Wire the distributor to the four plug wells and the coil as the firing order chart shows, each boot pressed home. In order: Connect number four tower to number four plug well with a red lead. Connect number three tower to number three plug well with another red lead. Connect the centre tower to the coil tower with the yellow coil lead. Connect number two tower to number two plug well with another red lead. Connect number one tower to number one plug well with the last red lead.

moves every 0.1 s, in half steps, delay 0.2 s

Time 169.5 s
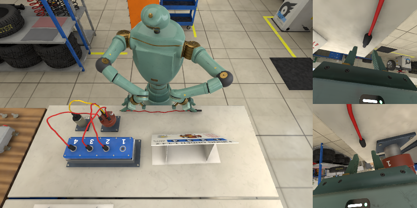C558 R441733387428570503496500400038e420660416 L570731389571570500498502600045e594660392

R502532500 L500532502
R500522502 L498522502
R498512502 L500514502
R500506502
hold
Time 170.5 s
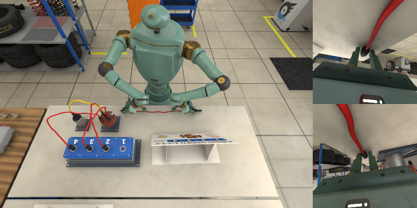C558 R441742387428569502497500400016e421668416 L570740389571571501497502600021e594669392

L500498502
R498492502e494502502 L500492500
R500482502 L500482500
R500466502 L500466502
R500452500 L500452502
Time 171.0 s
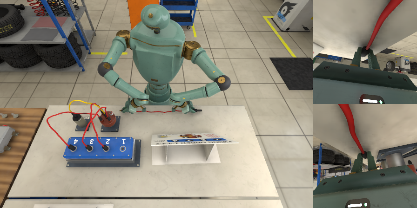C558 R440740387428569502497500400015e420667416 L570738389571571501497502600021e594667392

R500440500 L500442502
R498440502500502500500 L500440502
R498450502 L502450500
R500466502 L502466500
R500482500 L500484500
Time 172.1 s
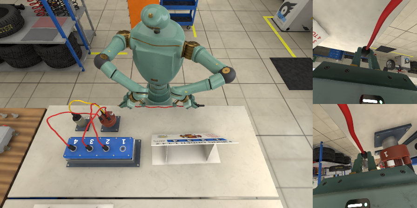C558 R440724387428569502496500400015e420653417 L570723389571571501497502600021e595654394

B512491457
B515489445
B516487440
B516488443
B513490452
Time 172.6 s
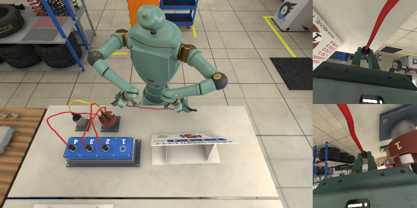C558 R423724392429569511485500401015e406653424 L552723378570571492509502600021e578654380

B509493468
hold
hold
B500500500
hold
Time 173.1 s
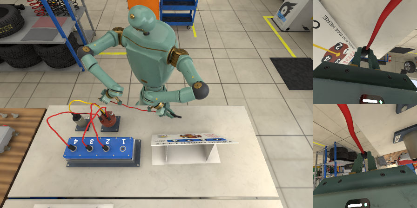C558 R403724400431570521471500404015e391653435 L529723368569570482523502597021e555654366

L496498500
R502496500498504496500 L494496498500498502500
R508492498498506492500 L490492494502494508500
R510490494497512486500 L481486487503490514500
R514488493493518480500 L471480479503488520500
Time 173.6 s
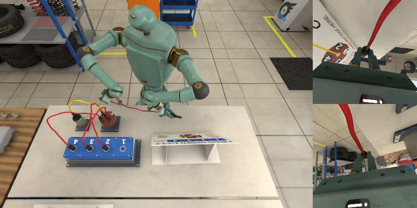C558 R404724400433571522469500405015e391653435 L528722368568572483522502598021e555654367

R516484491491520476500 L463476474503484524500
R518482491489522475500 L457474472503482528500
R521480489487524473500 L455474468503480530500
R523480487485524473500 L455474468503482528500
R521480487485524475500 L455472468501482528500
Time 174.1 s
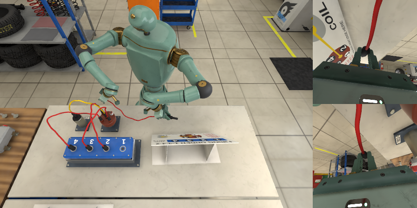C558 R407720397450583526455501411015e388652437 L520717362555583494509502600021e559653368

R521478487485524475500 L455472468499482530500
R521478487483524475500 L455472468497480530500
R521478485481524477500 L453472468497480528500
R521478485481524477500 L451470468497482528500
R519478485481524479500 L453470466495482530500
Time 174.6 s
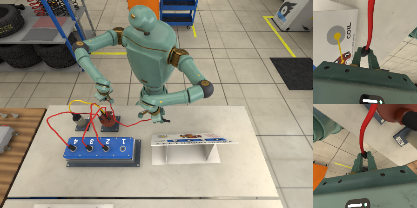C558 R413714393477595521436502423015e382650442 L508711354531595502491501600021e560653368

R519478483479522481500 L455470466493482530500
R521478483477524481500 L456470464493480530500
R519478483477524481500 L455470466493482528500
R517476483477522481500 L453470466491482528500
R517474483477522483500 L454468464489480528500
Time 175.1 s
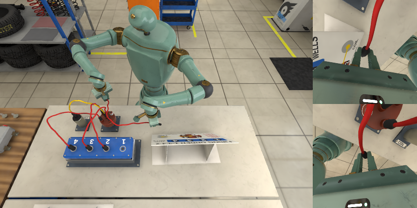C558 R418707388500600503419502441015e375651448 L494702343502600501471500596021e559654368

R517474483475524485500 L456468464489480528500
R517476481475524487500 L456468464489482528500
R517474481475524487500e485510515 L456468464487482525500
R515474481473524487500 L456466462485480525500
R513474481470524489500 L454466462485480525500
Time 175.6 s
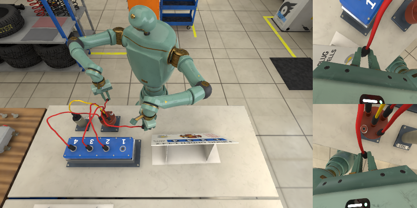C558 R422700383512597479409503460015e370652454 L482695334478597490455499589021e557654367

R511474482472524491500 L454466462483482525500
R511472482472522493500 L456466462483482525500
R511472480472522495500 L458466462483480525500
R511474480470524495500 L458466462481480523500
R511476480472524495500 L458468462481482521500
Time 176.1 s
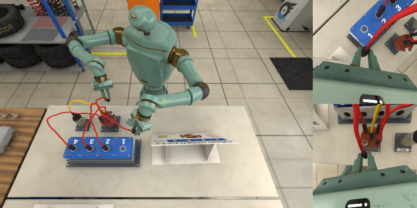C558 R425693377513587452402503480015e368652457 L469686323461587472440499580021e554655366

R509480480474520497500 L460474464481484521500
R507496478478516499500 L465490468485486515500
R505512476484512499500 L469510473489490512500
R503528476492506500500 L473528477494494506500
R503536478 L479536483
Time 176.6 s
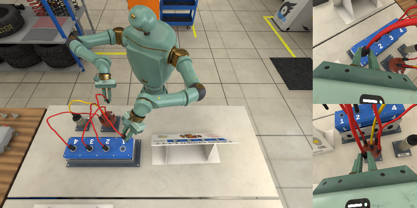C558 R427689372504573432400504498015e369653455 L459681313452574453429498570021e549657365

R501532484 L486532489
R500522490 L492522494
R500512496 L494512498
R500504498 L498506500
hold
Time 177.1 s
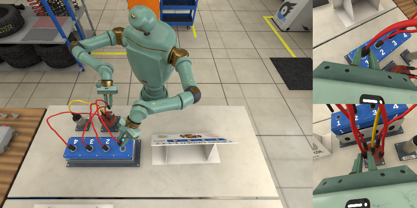C558 R427697367503572431400504499015e370658452 L454689309452573451428499569021e545660364

hold
hold
R500502502
R500506502498500502500 L500498500
R500508500
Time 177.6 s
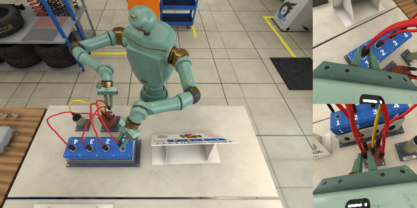C558 R427698367503572431400504499015e370659452 L454690309452573451428499569021e545661364

R500510500
R500510500
R498510502498500500500
R498510502
R498510500498500502500
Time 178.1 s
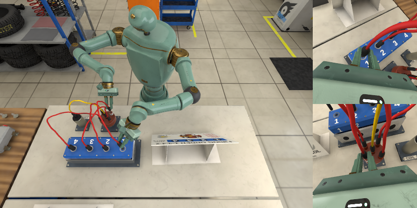C558 R427700367503571430400503499015e370661452 L454690309452573451428499569021e545661364

R500510500
R502510502
R502510502
R500510500
R500510500
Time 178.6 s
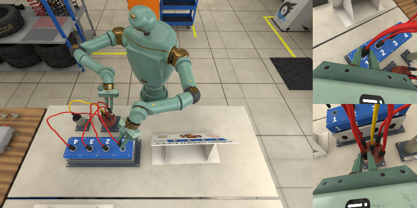C558 R427703367502571429400502499015e370663452 L454690309452573451428499569021e545661364

R500510502
R500512502
R500514500
R500514500
R500516500
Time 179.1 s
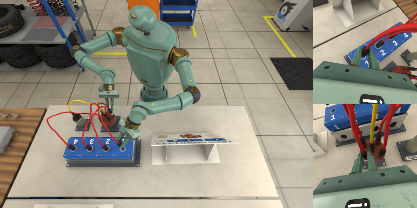C558 R427706367502570429400502499015e370665452 L454690309452573451428499569021e545661364

R500520500
R500522500
R500522500
R500524500
R500500498500500500500
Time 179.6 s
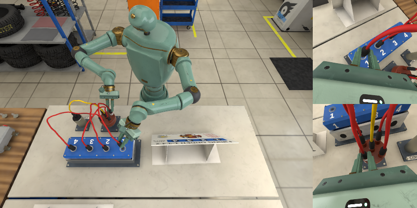C558 R427707367502569428400502499015e370667452 L454689309452573451428499569021e545661364

R500502500504500500500
hold
hold
hold
hold
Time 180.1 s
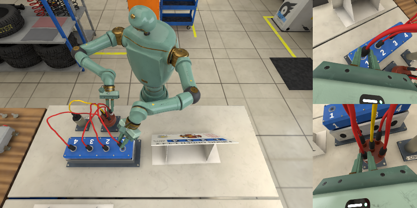C558 R427707367502570428400502499015e370667452 L454689309452573451428499569021e545661364

R500500500
R500498500502500500500
R500494500
hold
hold
hold
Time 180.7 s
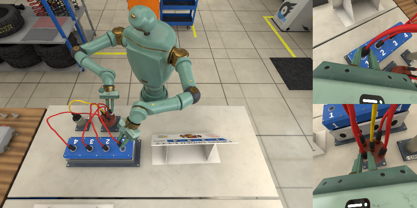C558 R427707367502571429400502499015e370666451 L454690309452573451428499569021e545661364

L500504502
R500496502 L500508502
R500498502498500500514 L498510502
R500498500498500500512 L498510504498500502500
L498510504
R502502502 L498508502
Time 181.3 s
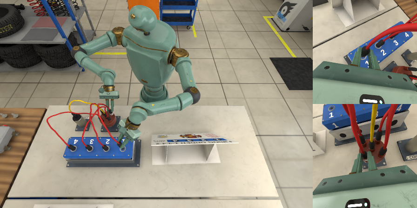C558 R427707366502571429400503499029e370666452 L454691309452573451428499569021e545662364

L498508502
L498510502
L500512502
L502510500
L502510500
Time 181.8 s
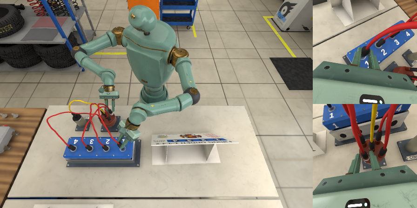C558 R427707367502570429400503499027e370666452 L453694309452572450428499569021e545663364

L500510502
L500510502
L502512502
L502510502
L502510502
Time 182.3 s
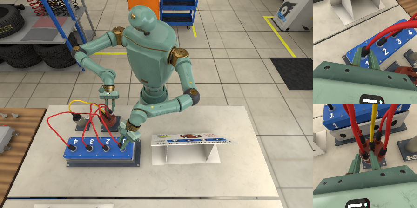C558 R427707367502570429400503499027e370666452 L453698309451572450428499569021e545665364

L502510502500500500500
L502512502
L502514502
L502516502
L502516502
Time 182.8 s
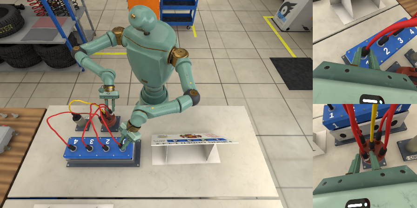C558 R427707367502570429400503499027e370666452 L453700309451571450428499569021e546666364

L502516502
L502520502
L500522502
L500526502
L500530500
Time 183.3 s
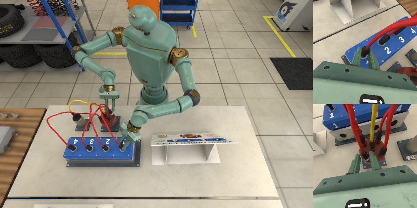C558 R427707367502570429400503499027e370666452 L453702309450570449428499569021e546668364

L502528500
L502526502
L502526502
L502526502
L502526500
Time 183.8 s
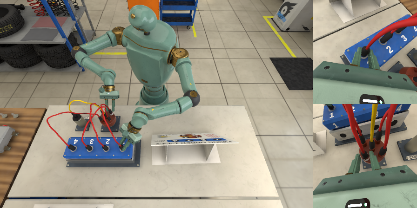C558 R427707367502570429400503499027e370666452 L453705309450570449428499569021e546669364

L500528500
L500502498500500500500
L500502500502500498500
hold
hold
